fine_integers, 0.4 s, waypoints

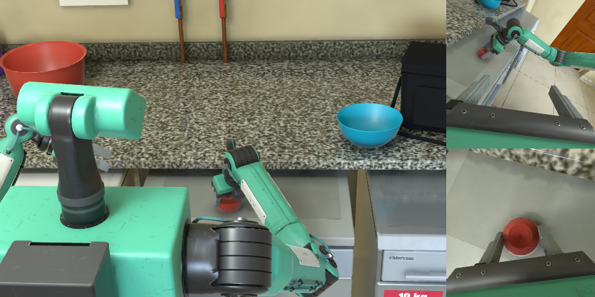R 779 -158 31, 48 24 -84, 47 -88 1, 62. L 567 110 273, 10 -89 -45, -94 -23 24, 110. Camera -922 -344 1119, 87 10 -48, 9 -100 -5
77861,-15805,3071,-28125,-7112,-8308,6176,56711,10984,27296,17910,-12038,8522,11000

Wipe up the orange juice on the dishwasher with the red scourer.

77886,-18435,2871,-28246,-6782,-8399,5188,56715,10970,27294,17912,-12048,8527,11000
